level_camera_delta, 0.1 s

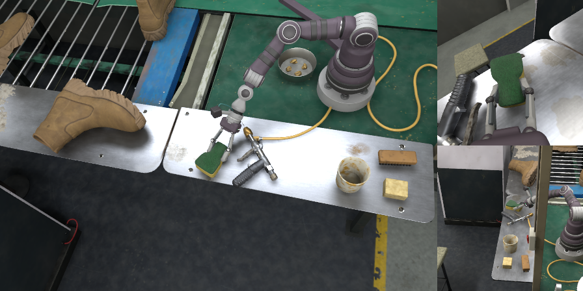R -98 919 497, -47 61 -64, -81 0 59, 37. Camera 939, -9 87 49, 99 10 0

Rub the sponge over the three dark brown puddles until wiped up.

R484501499500500499496
